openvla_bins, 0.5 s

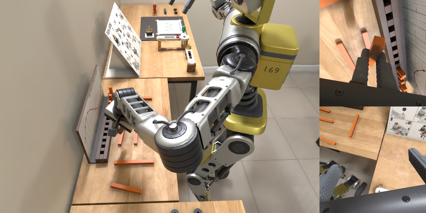R 84 -463 1054, -51 78 37, -47 -61 63, 110. L -154 85 856, -25 52 82, -83 -55 10, 13. Base. Camera 769, 0 -72 -69

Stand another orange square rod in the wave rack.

128 128 128 128 128 128 255 128 100 154 87 132 182 0 128 128 128
